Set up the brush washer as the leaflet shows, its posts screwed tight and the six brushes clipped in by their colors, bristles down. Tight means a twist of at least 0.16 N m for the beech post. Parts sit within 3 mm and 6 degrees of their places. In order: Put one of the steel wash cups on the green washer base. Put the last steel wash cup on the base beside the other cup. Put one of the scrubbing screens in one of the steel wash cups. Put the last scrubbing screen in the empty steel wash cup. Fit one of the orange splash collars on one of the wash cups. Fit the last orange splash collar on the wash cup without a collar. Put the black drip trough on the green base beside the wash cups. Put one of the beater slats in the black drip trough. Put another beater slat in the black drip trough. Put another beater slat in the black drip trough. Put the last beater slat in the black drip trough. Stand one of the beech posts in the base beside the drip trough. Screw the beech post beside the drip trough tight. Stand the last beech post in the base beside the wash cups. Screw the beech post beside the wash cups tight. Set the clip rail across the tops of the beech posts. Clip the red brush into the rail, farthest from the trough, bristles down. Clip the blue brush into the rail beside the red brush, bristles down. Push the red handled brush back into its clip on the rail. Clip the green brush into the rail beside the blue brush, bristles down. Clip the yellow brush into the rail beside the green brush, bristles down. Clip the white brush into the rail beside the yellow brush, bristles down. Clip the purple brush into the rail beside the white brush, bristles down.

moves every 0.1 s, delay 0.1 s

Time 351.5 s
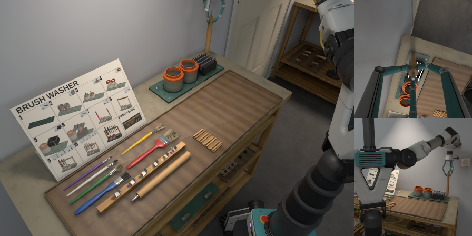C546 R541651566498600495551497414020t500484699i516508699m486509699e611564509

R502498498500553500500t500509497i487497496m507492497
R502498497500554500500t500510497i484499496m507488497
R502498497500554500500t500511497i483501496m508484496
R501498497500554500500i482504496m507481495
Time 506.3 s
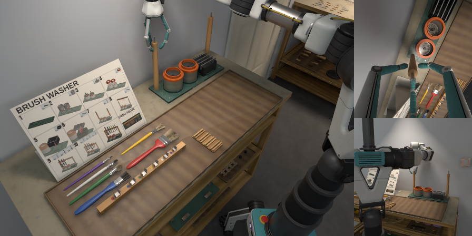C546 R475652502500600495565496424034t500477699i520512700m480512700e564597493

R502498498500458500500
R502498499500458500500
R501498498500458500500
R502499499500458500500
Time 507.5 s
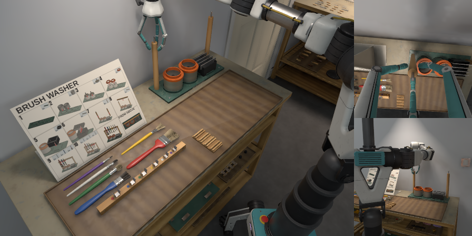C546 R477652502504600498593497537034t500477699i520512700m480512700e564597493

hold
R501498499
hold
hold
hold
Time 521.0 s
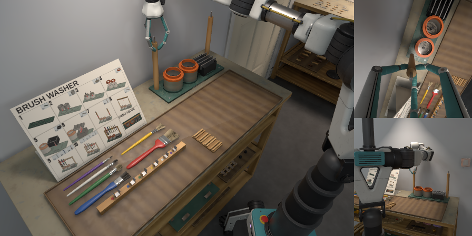C546 R475653501500600495557496418018t500478699i510508699m493509699e564598493

R502498499501508500500
R502498500501506500500i490493496m505484496
R502498499500506500500
R502498499500506500500
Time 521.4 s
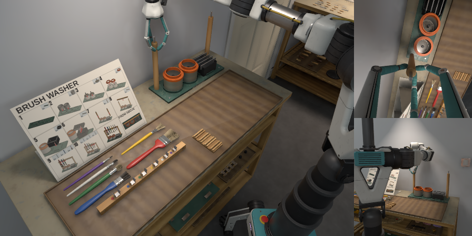C546 R475653501499600495549496413018t500477699i510508699m493509699e564598493

R501498499500506500500
R501498499500505500500
R501498498500505500500t500512497i492494497m505483495
R501498498500507500500
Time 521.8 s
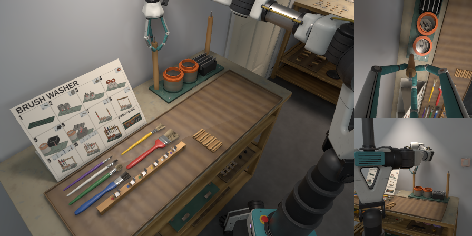C546 R475653501499600495544496410018t500477699i509507699m493509699e564598493

R501498498500510500500
R501498499500512500500
R502498498500514500500
R502498498500515500500
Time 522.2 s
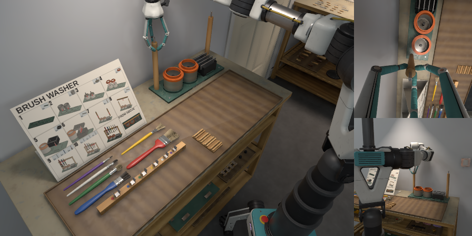C546 R475653501499600495535496407018t500477699i510506699m493509699e564598493

R502498498500515500500
R502498498500513500500
R502498498500511500500
R502498499500508500500
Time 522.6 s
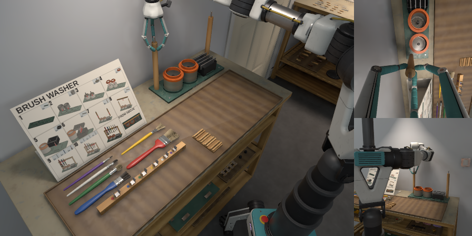C546 R475653501499600495521496402017t500476699i509506699m494509699e564598493

R502498499500506500500
R502498499500505500500m503484496
R502498499500505500500
R502498499500506500500
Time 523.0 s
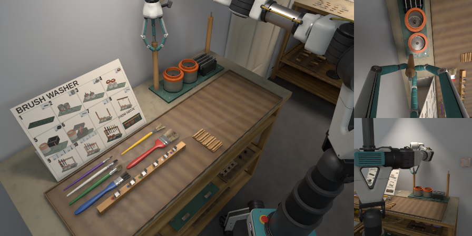C546 R475653501498600495513496401017t500476699i509506699m494508698e564598493

R502498498500506500500
R502498498500506500500
hold
Rt500514496i494496497
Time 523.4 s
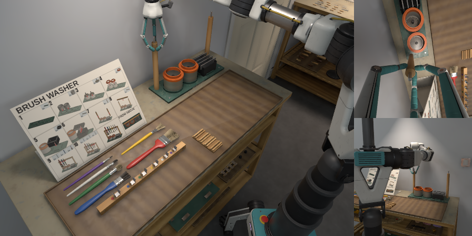C546 R475653501498600495507496400017t500476699i509505699m494508698e564598493

hold
hold
R501498499501509501500
R501498498501524501500
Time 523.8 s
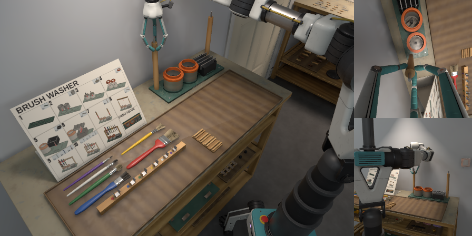C546 R475653501498600495505496400017t500476699i509505698m493508698e564598493

R501498498500538500500
R500498498500546500500
R500498498500549500500
R500498498500550500500
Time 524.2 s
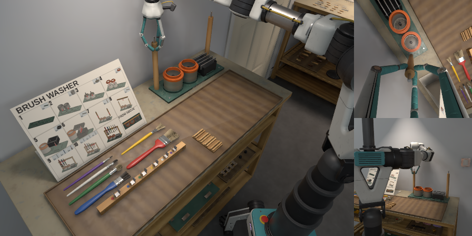C546 R475653502496600497467496406015t500477699i509503698m496509698e564599493

R499498499500550500500
R499498500500551500500i497499499m499485497
R499498500500551501500t501513496i492497497
R499498500500542501500t500510497m504491496
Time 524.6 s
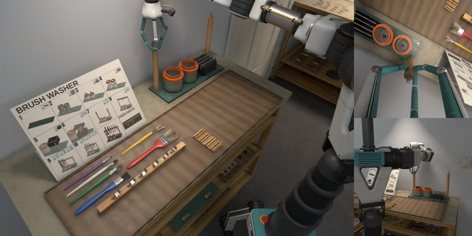C546 R475653502496600499422496437011t500479698i507502697m499507697e564599493

R500498500500527501500
hold
Rt500509499i492499498m503490498
hold
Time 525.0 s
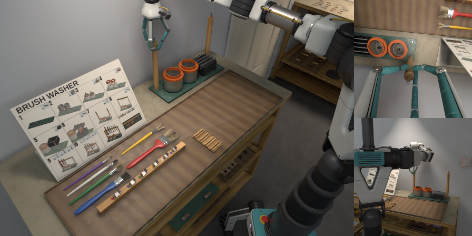C546 R475653502495600501407496463008t500481698i506499696m501507696e564600493

hold
R501499499500500500500t500507498i493500498m503493498
Rt500502499i498500499m501497499
Rt500499500i501500500m499500500
Rt500498500i501501500m498500500
Rt500498500i502501500m497501500
Rt500498500i502502500m497501500
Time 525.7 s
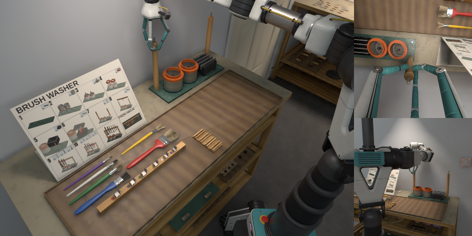C546 R475653502495600501407496464011t500480699i507499697m500509697e564600493

Rt500494500i507506501m491503501
Rt500492500i510509502m482504502
Rt500494500i509509502m479504502
Rt500500501i506506502m481502502
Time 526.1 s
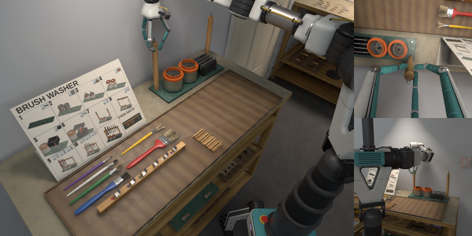C546 R475653502495600501407496464024t500474699i514505698m491512698e564600493

Rt500503501i503503501m495499501
R502498498t500504500m502498500
Rt500503500i501501500m505498500
hold
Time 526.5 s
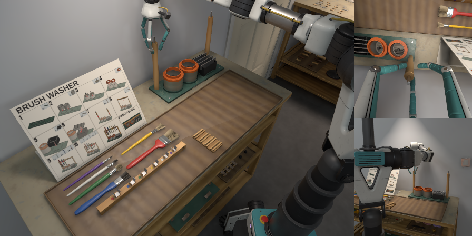C546 R475653502495600501407496464036t500474700i519511699m477512700e564600493

hold
hold
hold
R501498499500493500500
R501498500500481500500
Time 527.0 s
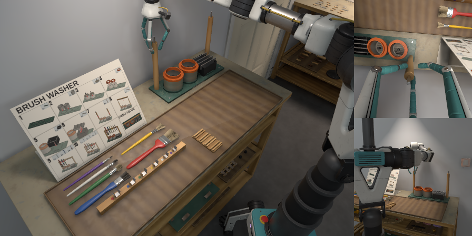C546 R475653502495600501407496464034t500476700i520511699m480512699e564600493

R501498501500469500500
R501499501500461500500
R501499500500459500500
R501499499500458500500t500501500
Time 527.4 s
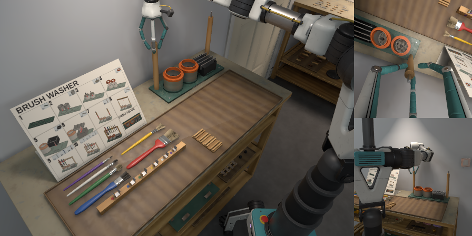C546 R474653503495600499423496436034t500476700i520511699m480512699e563599492

R500498499501458501500
R500498499501458501500
R500498499500458501500
R500498499500458500500t500503499
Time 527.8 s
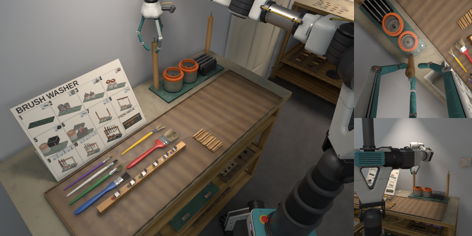C546 R473653502496600497460496408035t500475700i520511699m480512699e563599492

R501499498500458500500t500503499
R501498498501458500500t500503499
R502498498501458500500t500504499
R502498498500458500500
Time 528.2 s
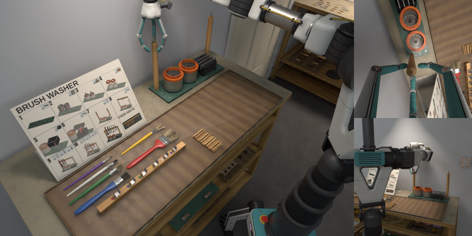C546 R473653501498600496505496400034t500476699i520511699m480512699e562598492

R502498498500458500500
R502498498500458500500
R502498499500458500500
R502499499500458500500t500501500
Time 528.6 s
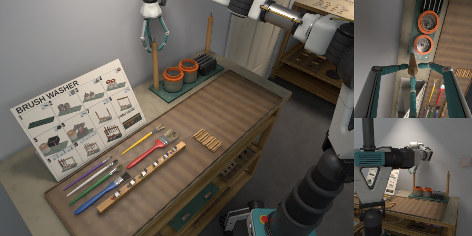C546 R474653500500600495550496413032t500478699i520511699m480512699e562598491

R502499499500458500500
R502499499500458500500t500499500
R502498499500458501500t500498500
R502498499500458501500
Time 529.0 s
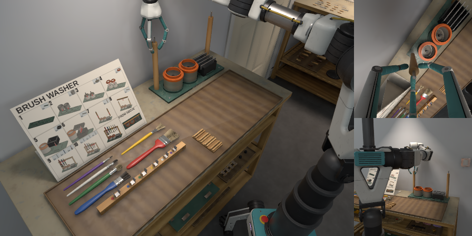C546 R474653500502600496583496445033t500478699i520512699m480512699e562597491

R502498499500458501500
R502499498501458500500
R501499498501458500500
R501499498500458500500
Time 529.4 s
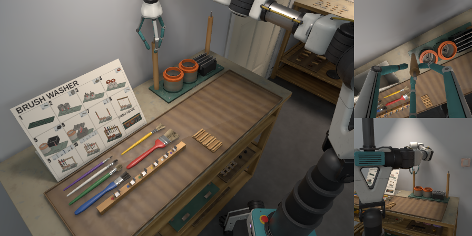C546 R476653500504600497599496488034t500477699i520512699m480512699e563597492

R501498499500458500500
R501498498500465500500i499498500
R502498498500478500500
hold
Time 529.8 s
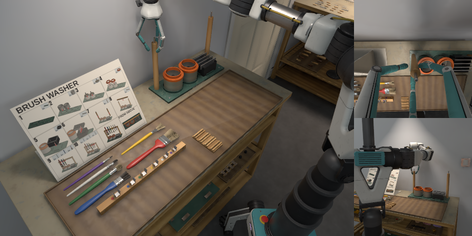C546 R476653500505600499595496531034t500477699i521512700m480512699e563597492

hold
Ri498498500
hold
Ri498498499
hold
Ri498498499
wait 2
Rt500504501i499499500m504498500
hold
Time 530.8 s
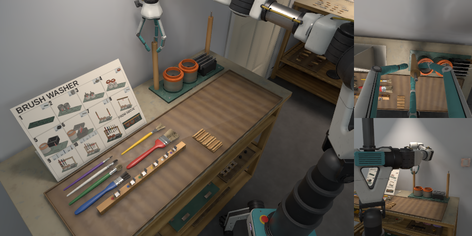C546 R477653500505600499593496536034t500477699i521512700m480512699e564597493

Rt500504500m504498500
Rt500506500i499500500m504498500
Rt500506500m504498500
Rt500505500m504497500
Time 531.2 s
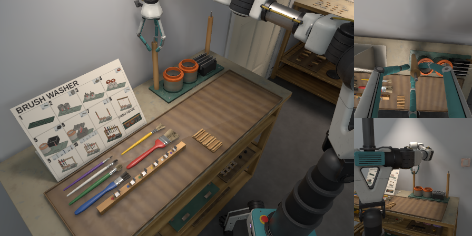C546 R477653500505600499593496536025t500484700i521513700m485509699e564597493

Rt500506500m504497500
Rt500506500m500499500
Rt500503499i496497499m503498499
Rt500506497i490493497m509495497
Rt500509495i485490495m514492494
Rt500509496i487491495m512494495
hold
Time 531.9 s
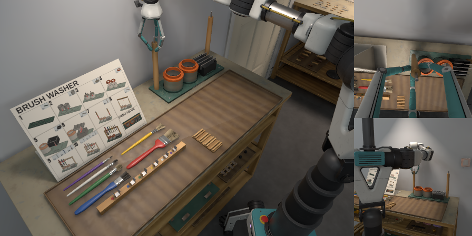C546 R476653500505600499593496536019t500489699i520512700m488505699e564597493

Ri487492496
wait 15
R502498498500508500500
R502498498500524500500
R501498498500540500500
R501498499500550500500t500506498i488495497m508496497
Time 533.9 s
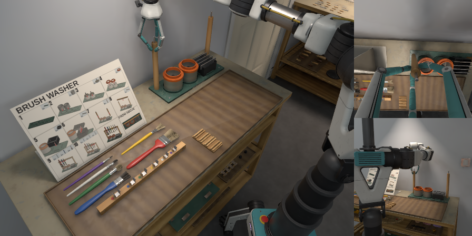C546 R476653500505600499596496529018t500489699i521511700m489505699e563597493

R502498499500553500500t500507498i486497496
R502498499500554500500t500508497i482500495m507494497
R503498499500554500500t500509497i479501495m509491496
R503498498500555500500t500509497i478504495
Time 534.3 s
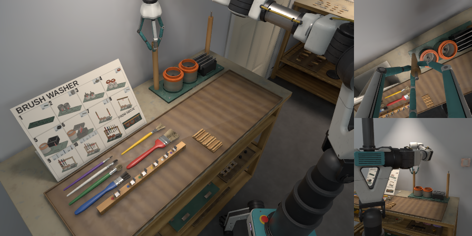C546 R474653500503600496596496474017t500489699i524505699m491504698e563597492

R503498498500555500500i476506495m509494496
R503498498500549499500t501507498
R504497497500488500500t501505498m507496497
hold
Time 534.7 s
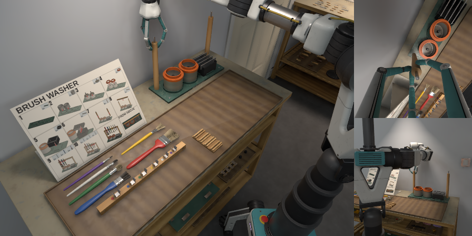C546 R472653501500600495566496425015t500491698i524499698m492500697e562597491

hold
Rt501507498m509500498
Rt501507498i480507496
R502497497500502500500t501504499i490500498m505501499
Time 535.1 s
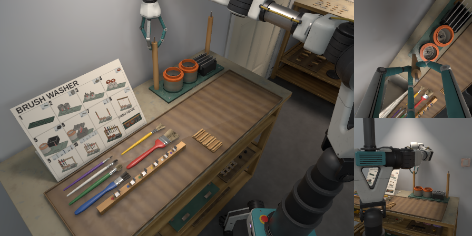C546 R473653501501600496581497442014t500490698i521504699m491497697e562597491

Rt500501500i498500500m501500500
Rt500499500i501500500m499500500
Rt500498500i501501500m498501500
Rt500498499i500502499
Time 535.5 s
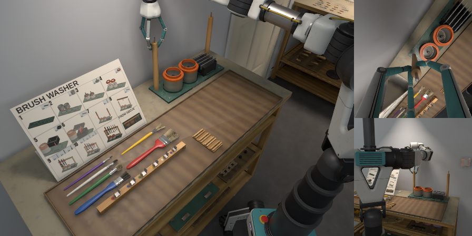C546 R473653501501600496580497440017t500489699i523502699m490496697e562597491

R502499498t500498500i500503500m498502500
Rt500491500i503508500m492508501
Rt500490501i503509501m492511502
Ri502510501m493510502
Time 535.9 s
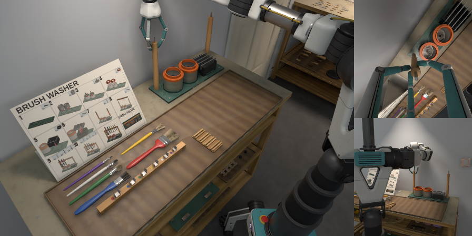C546 R473653501501600496580497440024t500484699i526506699m487499697e562597491

Ri498504500m497506501
Ri496500500m498504501
Ri495498500
Ri496498500
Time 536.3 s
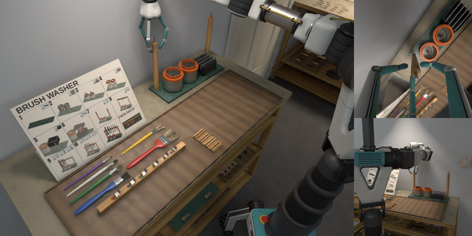C546 R473653501501600496580497441037t500477699i526514700m480510699e562597491

Ri496498500
hold
hold
Ri497498499
hold
Ri496498499
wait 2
R502498498500495500500i496498499
R502498498500483500500
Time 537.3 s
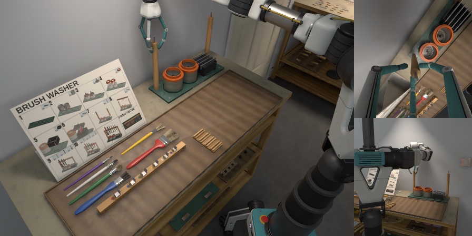C546 R473653501501600496580496441035t500477699i522512700m480511700e562597491

R502498498500471500500i495498499
R502498499500462501500i495497499
R502498499500459501500
R503498499500458501500
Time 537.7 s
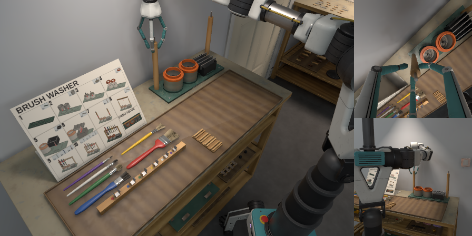C546 R474653501502600496592496462034t500477699i520513700m480511700e562597491

R502499499501458500500
R502499499501458500500i498497499
R501499499501458500500
R502498498500463500500i500498500
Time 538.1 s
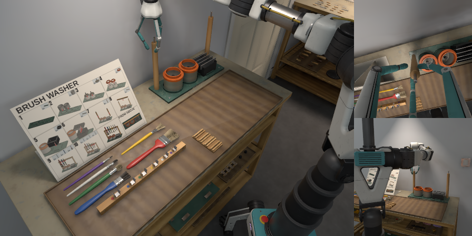C546 R475653501503600498600497508032t500477699i518511699m480511700e563597492

R502498498500475500500i500499500
Ri502501500
Ri502502500
R502498499500499500500
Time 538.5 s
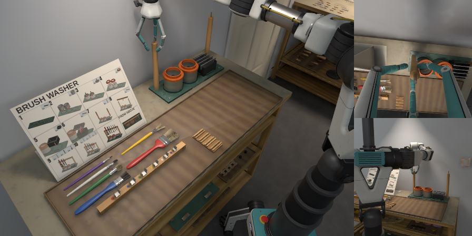C546 R476653501504600499592497539032t500477699i518509699m480511700e563597492

hold
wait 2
Rt500501500m502499499
Rt500505500i497498500m505497499
Rm505498500
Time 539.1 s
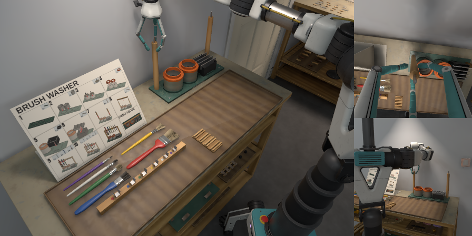C546 R476653501504600499592497540032t500477699i520511699m481511699e563597492

Rt500505500i497498500m504498500
Rt500504500i497499500m499501500
R502499499t500504500i496498500
Rt500504500i500501500
